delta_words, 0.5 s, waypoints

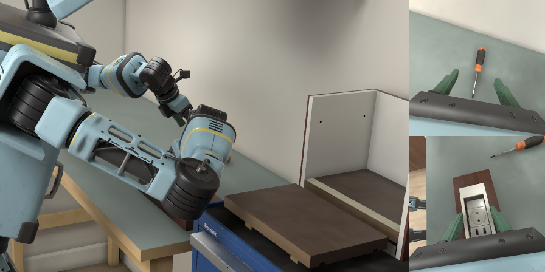R -23 633 1648, -28 82 50, 87 0 49, 59. L -15 596 1930, 48 82 31, 55 0 -84, 80. Base. Camera 728, 2 31 95, 100 -5 0

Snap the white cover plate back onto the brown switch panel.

R down 3 tipaway 0 close 10 L right 0
